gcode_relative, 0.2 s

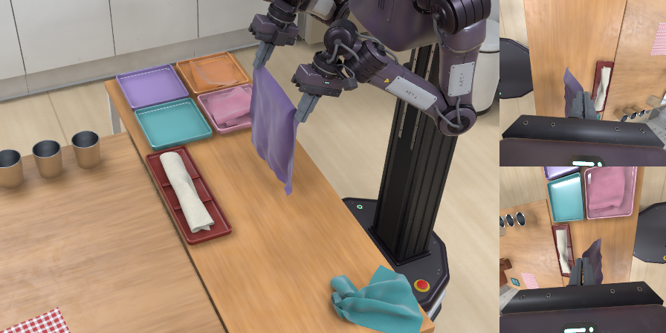R 366 -110 271, 39 0 -92, -92 1 -39, 2. L 364 115 268, 39 0 -92, 92 -1 39, 2. Base. Camera 1067 1300 1339, -33 -67 -67, -91 42 3

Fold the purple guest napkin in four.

T1 G91 G1 X0.0 Y0.0 Z0.0 A0.0 B0.0 C0.0 S0.4
T2 G91 G1 X0.0 Y0.0 Z0.0 A0.0 B0.0 C0.0 S3.3
